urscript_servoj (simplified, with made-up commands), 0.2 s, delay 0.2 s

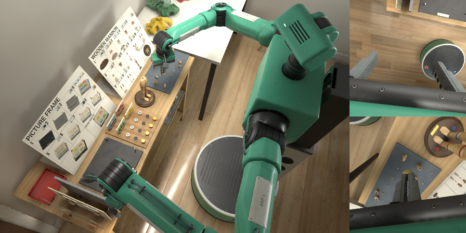R joints 70 32 -75 98 -106 96 112, 590 -125 157, 0 0 -100, 76 65 0, 4. L joints 11 104 -3 106 105 -94 15, 436 564 365, 0 0 -100, 0 -100 0, 110. Torso joints 649. Base. Camera 245 717 1252, 15 -48 -86, -93 -36 4
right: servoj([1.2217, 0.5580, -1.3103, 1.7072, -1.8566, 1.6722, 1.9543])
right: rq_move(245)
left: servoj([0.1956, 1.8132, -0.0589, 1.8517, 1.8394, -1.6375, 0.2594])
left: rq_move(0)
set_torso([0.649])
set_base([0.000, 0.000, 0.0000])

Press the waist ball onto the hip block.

right: servoj([1.3141, 0.3670, -1.2509, 1.5256, -1.8339, 1.7775, 2.3891])
right: rq_move(254)
left: servoj([0.1981, 1.8134, -0.0599, 1.8528, 1.8400, -1.6380, 0.2601])
set_base([0.000, 0.000, 0.0004])
